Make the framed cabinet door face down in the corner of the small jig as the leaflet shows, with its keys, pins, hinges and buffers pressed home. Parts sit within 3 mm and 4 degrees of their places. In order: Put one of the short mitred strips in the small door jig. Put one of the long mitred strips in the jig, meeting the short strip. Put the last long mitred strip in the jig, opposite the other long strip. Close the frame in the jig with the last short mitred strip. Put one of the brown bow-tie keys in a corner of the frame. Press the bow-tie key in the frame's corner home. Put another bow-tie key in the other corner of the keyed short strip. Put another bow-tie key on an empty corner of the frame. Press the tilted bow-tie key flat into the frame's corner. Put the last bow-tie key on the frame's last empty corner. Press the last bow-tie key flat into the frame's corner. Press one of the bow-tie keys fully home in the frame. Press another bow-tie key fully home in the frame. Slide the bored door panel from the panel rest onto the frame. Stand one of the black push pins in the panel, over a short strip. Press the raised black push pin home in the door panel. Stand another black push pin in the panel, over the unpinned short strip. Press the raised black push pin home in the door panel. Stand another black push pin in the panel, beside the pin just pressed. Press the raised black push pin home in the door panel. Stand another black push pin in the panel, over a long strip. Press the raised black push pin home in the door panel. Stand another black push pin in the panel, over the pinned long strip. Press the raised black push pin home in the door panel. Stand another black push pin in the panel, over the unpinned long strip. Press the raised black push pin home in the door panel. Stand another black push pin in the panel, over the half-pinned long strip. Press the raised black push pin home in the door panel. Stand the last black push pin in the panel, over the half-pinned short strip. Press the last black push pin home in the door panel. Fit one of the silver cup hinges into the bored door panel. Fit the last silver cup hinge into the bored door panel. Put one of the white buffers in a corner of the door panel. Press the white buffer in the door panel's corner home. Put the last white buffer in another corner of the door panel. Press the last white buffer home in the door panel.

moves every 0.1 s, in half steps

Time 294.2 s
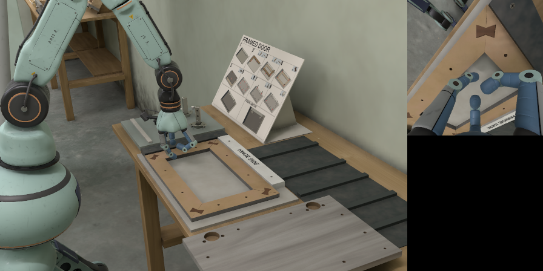C523 R469662589499600501579500562009t500500647i516509608m484509608e424525579

R556500459
R557502457
R561502456
R562502453
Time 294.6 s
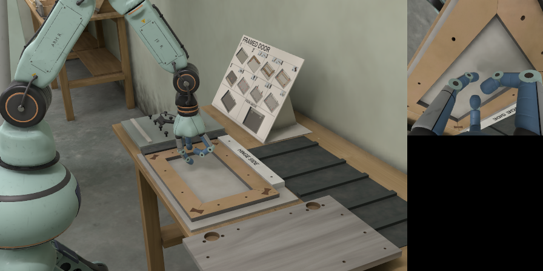C523 R482662579499600501579500562009t500500647i516509608m484509608e430529576

R562502451
R562502451
R566502452
R564500453
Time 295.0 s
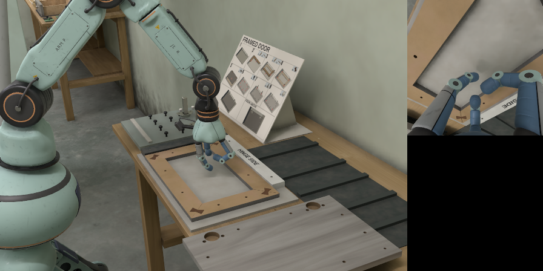C523 R496662569498600501579500562009t500500647i516509608m484509608e438534571

R564498451
R562496451
R562498453
R561500456
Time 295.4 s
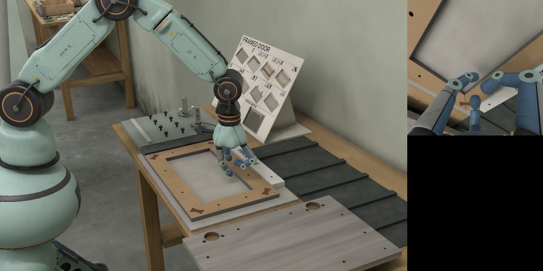C523 R510662558498600501579501562009t500500647i516509608m484509608e445541566

R558502459
R556502459
R553502458
R552500460
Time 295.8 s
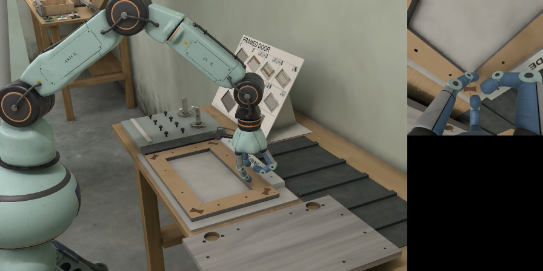C523 R522662549498600501579501562009t500500647i516509608m484509608e451549561

R547502465
R539510474
R530516480
R521518486
